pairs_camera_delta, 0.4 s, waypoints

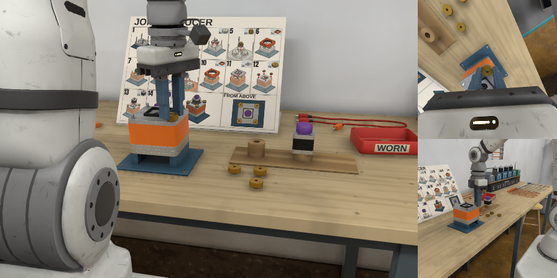R -70 -53 745, 1 94 35, -68 26 -69, 23. Base. Camera 334, -1 -94 -35

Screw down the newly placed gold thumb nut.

position x=+0 y=-1 z=+0 rotation rx=+0.1 ry=+11.8 rz=+4.5 grip=-6
